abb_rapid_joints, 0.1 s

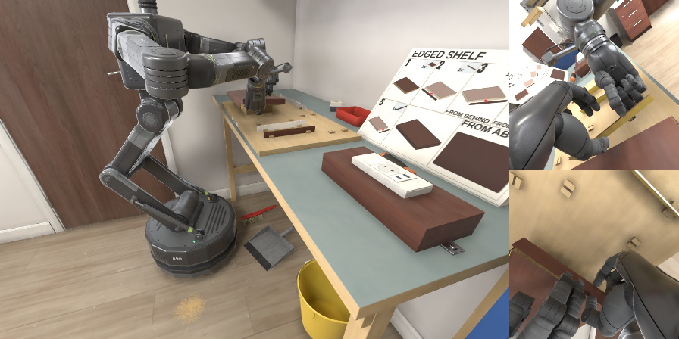R joints 72 51 -77 104 -72 70 -63, 404 -82 936, -30 91 -28, 12 -25 -96, 8, tips 18 30 106, 18 62 108, 6 45 63, -10 43 56, -22 41 52. L joints 78 30 -80 107 71 -43 9, 448 -68 967, 10 -26 -96, -35 90 -28, 42, tips 15 -18 125, 24 -76 125, 7 -75 126, -10 -40 66, -21 -39 60. Torso joints 287. Base. Camera 477 -1009 1147, -8 87 -49, 100 7 -3
T_ROB_R: MoveAbsJ [72.1,50.7,-76.5,104.5,-71.9,69.9,-63.1], vmax, fine, tool0;
T_ROB_R: g_MoveTo 8.4;
T_ROB_R: Set_thumb [18.4,30.4,106.5];
T_ROB_R: Set_index [17.7,62.4,108.1];
T_ROB_R: Set_middle [6.1,45.3,63.4];
T_ROB_R: Set_ring [-9.7,42.8,56.4];
T_ROB_R: Set_little [-22.0,41.4,51.8];
T_ROB_L: MoveAbsJ [78.4,29.8,-80.0,106.8,71.3,-43.4,9.4], vmax, fine, tool0;
T_ROB_L: g_MoveTo 42.3;
T_ROB_L: Set_thumb [15.2,-18.2,124.5];
T_ROB_L: Set_index [23.7,-75.6,125.5];
T_ROB_L: Set_middle [6.7,-75.3,125.6];
T_ROB_L: Set_ring [-9.8,-40.0,65.9];
T_ROB_L: Set_little [-21.5,-38.7,59.7];
Set_torso [287.0];
Set_base [0.0,0.0,0.0];

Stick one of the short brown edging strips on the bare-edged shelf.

T_ROB_R: MoveAbsJ [70.5,51.9,-76.5,106.8,-74.4,65.6,-61.8], vmax, fine, tool0;
T_ROB_R: g_MoveTo 0.0;
T_ROB_R: Set_thumb [18.0,37.2,102.8];
T_ROB_R: Set_index [19.1,54.8,104.3];
T_ROB_R: Set_middle [6.1,45.3,63.3];
T_ROB_R: Set_ring [-10.2,42.8,56.7];
T_ROB_R: Set_little [-21.8,41.4,51.8];
T_ROB_L: MoveAbsJ [81.0,31.1,-80.3,108.2,74.5,-48.3,9.1], vmax, fine, tool0;
T_ROB_L: g_MoveTo 42.8;
T_ROB_L: Set_thumb [15.4,-17.8,124.5];
T_ROB_L: Set_index [23.6,-75.3,125.4];
T_ROB_L: Set_middle [6.7,-75.5,125.6];
T_ROB_L: Set_ring [-9.9,-39.9,65.5];
T_ROB_L: Set_little [-21.3,-38.7,59.7];
Set_base [0.1,0.1,0.0];
